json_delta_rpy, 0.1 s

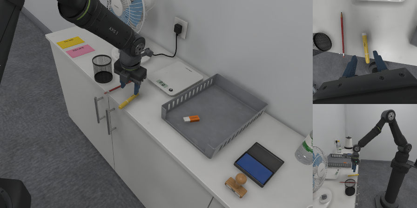R 292 539 77, -5 18 -98, 91 -41 -12, 49. Camera 393 -174 679, 1 73 -69, 100 6 7

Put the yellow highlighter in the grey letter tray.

{"arm": {"position": {"x": -1.0, "y": 1.0, "z": -7.2}, "rotation": {"roll": -2.8, "pitch": -0.2, "yaw": -2.0}}}
